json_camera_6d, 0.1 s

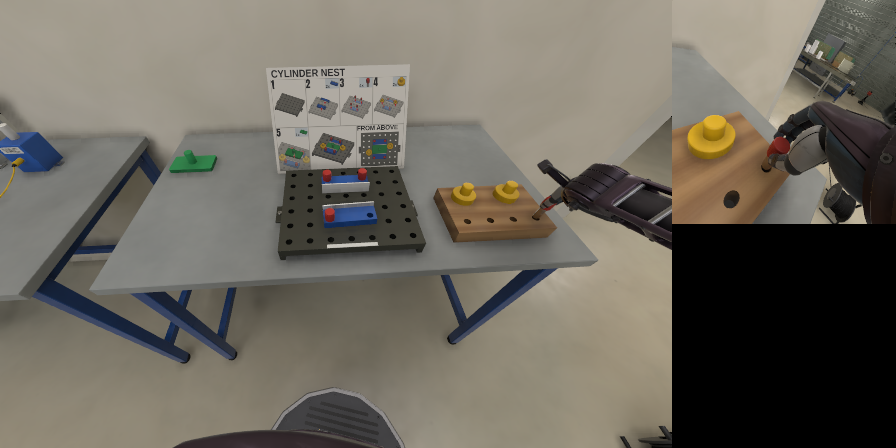R 513 -53 589, 2 34 94, 88 -45 15, 17, tips 13 22 105, 20 52 106, 5 53 105, -8 34 50, -18 34 44. Base. Camera 517, 0 -65 -76
{"arm": {"position": [0.513, -0.053, 0.589], "rotation": [-0.470, -0.827, 0.309, 0.883, -0.447, 0.146], "gripper": 0.017, "thumb": [0.013, 0.022, 0.105], "index": [0.020, 0.052, 0.106], "middle": [0.005, 0.053, 0.105], "ring": [-0.008, 0.034, 0.050], "little": [-0.018, 0.034, 0.044]}, "base": [0.000, 0.000, 0.000]}

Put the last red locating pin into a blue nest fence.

{"arm": {"position": [0.490, -0.079, 0.559], "rotation": [-0.518, -0.805, 0.290, 0.856, -0.485, 0.181], "gripper": 0.003, "thumb": [0.014, 0.038, 0.100], "index": [0.018, 0.044, 0.103], "middle": [0.005, 0.047, 0.102], "ring": [-0.008, 0.034, 0.048], "little": [-0.018, 0.034, 0.043]}, "base": [0.000, 0.000, 0.000]}
